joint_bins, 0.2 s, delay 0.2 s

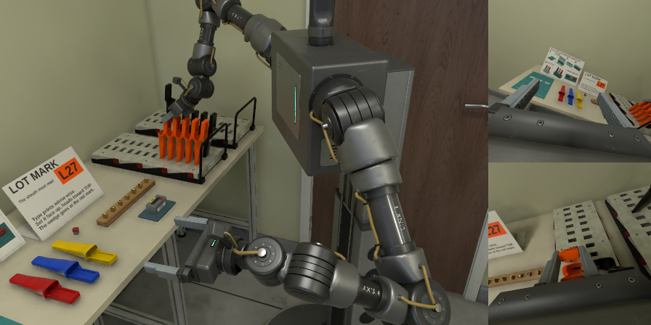R joints -46 124 -13 126 -2 -57 -28, 450 -569 225, 63 -42 -65, -56 -83 0, 35. L joints -13 37 29 133 -45 -4 -111, 468 337 335, 84 -53 -7, -52 -84 16, 110. Torso joints 837. Base. Camera 419 1010 871, -14 -86 -49, -98 18 -4

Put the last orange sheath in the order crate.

128 128 128 128 127 129 129 114 128 128 128 128 128 128 128 255 128 128 128 128
